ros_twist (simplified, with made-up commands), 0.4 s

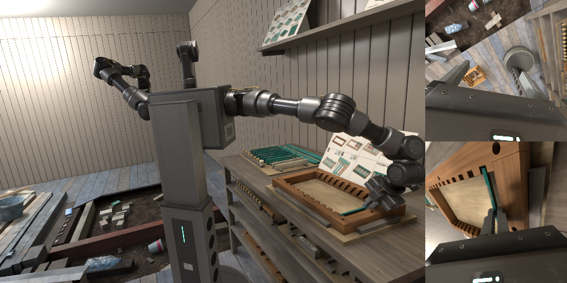R -6 -715 58, 44 37 -82, -62 -53 -57, 7. L 335 493 398, 0 0 -100, 0 -100 0, 110. Base. Camera -955 -550 560, 88 41 -24, 39 -91 -11

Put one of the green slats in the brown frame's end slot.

right_twist: {linear: {x: 0.003, y: 0.002, z: 0.000}, angular: {x: 0.00, y: 0.00, z: 0.00}}
right_gripper: {position: 0.017}
left_twist: {linear: {x: 0.000, y: 0.000, z: 0.000}, angular: {x: 0.00, y: 0.00, z: 0.00}}
left_gripper: {position: 0.110}
cmd_vel: {linear: {x: 0.000, y: 0.000}, angular: {z: 0.000}}
